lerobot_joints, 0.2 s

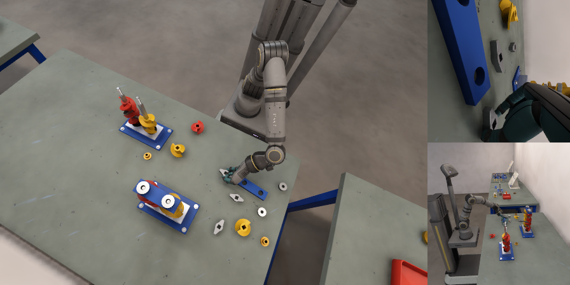R joints -4 15 26 112 -68 62 62, 479 53 772, -7 -61 -79, 99 -12 0, 13, tips 13 19 105, 13 53 106, 5 37 61. Torso joints 314. Base. Camera 707 47 1502, -41 -12 -90, -44 90 8
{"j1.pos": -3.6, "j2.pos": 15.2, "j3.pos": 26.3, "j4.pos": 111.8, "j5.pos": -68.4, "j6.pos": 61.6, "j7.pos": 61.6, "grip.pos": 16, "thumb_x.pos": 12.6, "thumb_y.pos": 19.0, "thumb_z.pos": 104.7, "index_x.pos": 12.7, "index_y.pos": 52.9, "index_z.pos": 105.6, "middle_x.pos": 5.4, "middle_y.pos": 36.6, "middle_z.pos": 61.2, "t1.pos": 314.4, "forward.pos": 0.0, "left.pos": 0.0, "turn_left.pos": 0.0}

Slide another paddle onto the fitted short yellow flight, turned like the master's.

{"j1.pos": -3.2, "j2.pos": 13.8, "j3.pos": 26.5, "j4.pos": 111.2, "j5.pos": -66.9, "j6.pos": 62.0, "j7.pos": 59.4, "grip.pos": 0, "thumb_x.pos": 13.6, "thumb_y.pos": 32.8, "thumb_z.pos": 101.0, "index_x.pos": 14.7, "index_y.pos": 41.4, "index_z.pos": 101.6, "middle_x.pos": 5.4, "middle_y.pos": 36.6, "middle_z.pos": 58.2, "t1.pos": 314.4, "forward.pos": -0.1, "left.pos": 0.2, "turn_left.pos": 0.0}
